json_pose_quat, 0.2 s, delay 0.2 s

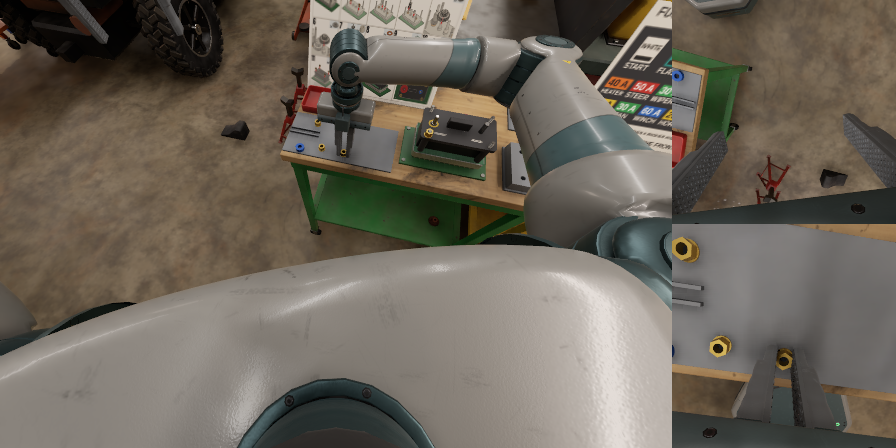R 537 -109 14, 0 0 -100, -41 -91 0, 16. L 657 268 294, 0 0 -100, 0 100 0, 128. Head -10 69. Camera 111 -9 554, 35 -6 -93, -17 -98 0
{"right": {"position": [0.537, -0.109, 0.014], "rotation": [0.001, -0.978, 0.208, 0.002], "gripper": 0.016}, "left": {"position": [0.657, 0.268, 0.294], "rotation": [0.001, 0.000, -1.000, 0.000], "gripper": 0.128}, "head": [-0.176, 1.201]}

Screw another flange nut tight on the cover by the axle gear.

{"right": {"position": [0.537, -0.113, 0.038], "gripper": 0.000}, "left": {"rotation": [0.001, 0.000, -1.000, -0.001]}}
